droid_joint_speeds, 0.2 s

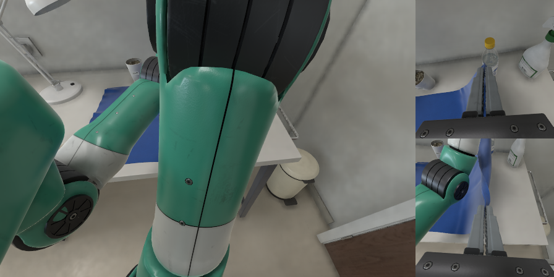R joints -56 86 68 -158 105 -12, 259 353 382, 8 78 -62, 100 -9 0, 3. L joints 55 89 59 158 100 15, 285 761 381, 10 78 -62, 99 -12 0, 3. Torso joints 66. Base. Head 80 50. Camera 213 76 558, 11 63 -77, 98 -17 0

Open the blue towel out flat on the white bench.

[0.00, 0.00, 0.00, 0.00, 0.00, 0.00, 0.93, 0.00, 0.00, 0.00, 0.00, 0.00, 0.00, 0.95, 0.000, 0.000, 0.000, 0.00, 0.00, 0.00]
